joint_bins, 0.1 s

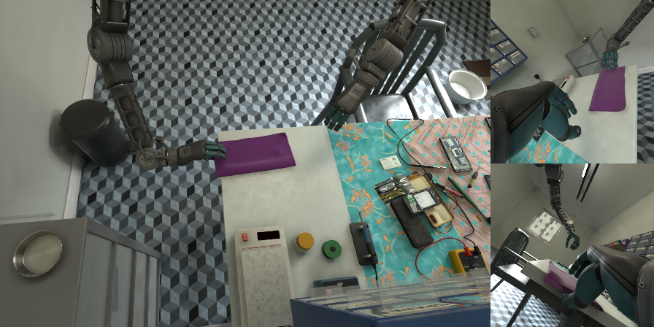R joints 23 22 -42 55 -50 74 63, 450 -58 11, -3 77 -64, -3 64 77, 42, tips 15 18 124, 21 75 125, 4 76 125, -13 76 122. L joints 25 90 -59 121 97 -15 -32, 423 310 147, 15 -13 -98, -69 69 -20, 24, tips 15 -27 124, 21 -66 125, 4 -66 125, -13 -66 121. Torso joints 387. Base. Camera 861 -62 859, -40 10 -91, 10 99 7

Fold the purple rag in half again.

128 128 128 128 128 128 128 94 128 129 128 128 127 128 128 127 128 128 127 128 128 128 128 128 128 128 128 63 128 128 128 128 128 128 128 128 128 128 128 128 128 128 128 128
